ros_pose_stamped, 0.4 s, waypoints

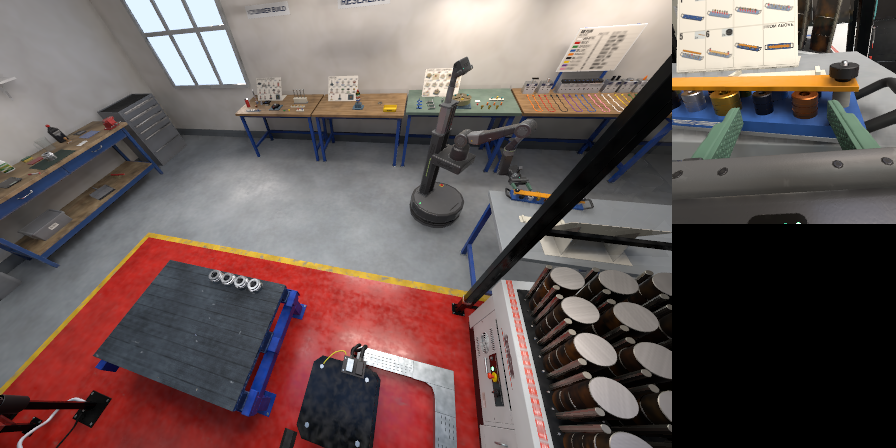R 646 -121 34, 69 -73 0, -73 -69 0, 86. Base. Camera 797 -1905 1317, -54 34 -77, 64 76 -11
pose: {position: {x: 0.6459, y: -0.1212, z: 0.0338}, orientation: {x: 0.650, y: -0.278, z: 0.650, w: 0.280}}
gripper: {position: 0.0864}
base: {forward: 0.0000, left: 0.0000, turn_left: 0.000}

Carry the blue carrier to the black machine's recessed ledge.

pose: {position: {x: 0.6530, y: -0.1289, z: 0.0334}, orientation: {x: 0.651, y: -0.282, z: 0.646, w: 0.281}}
base: {forward: -0.0002, left: -0.0003, turn_left: 0.000}
